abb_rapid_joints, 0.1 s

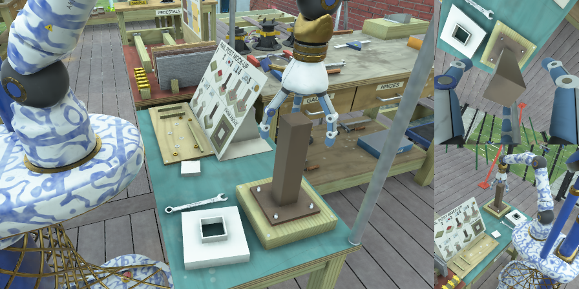R joints 34 35 24 86 -16 63 -6, 546 -156 1019, -2 0 -100, 100 0 -2, 131, tips 0 -72 147, 64 37 148, -64 37 147. Torso joints 578. Base. Camera 224 -611 1349, 25 78 -57, 95 -31 -2
MoveAbsJ [34.1,35.3,24.2,86.5,-16.1,62.6,-6.0], vmax, fine, tool0;
g_MoveTo 130.8;
Set_thumb [0.0,-72.4,147.0];
Set_index [64.0,36.9,147.5];
Set_middle [-64.0,36.9,147.1];
Set_torso [577.8];
Set_base [0.0,0.0,0.0];

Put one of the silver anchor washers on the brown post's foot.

MoveAbsJ [34.3,34.0,24.5,85.3,-15.4,65.0,-6.6], vmax, fine, tool0;
g_MoveTo 115.2;
Set_thumb [0.0,-65.2,146.5];
Set_index [56.3,32.1,146.5];
Set_middle [-55.2,32.0,146.6];
Set_base [0.0,0.1,0.0];
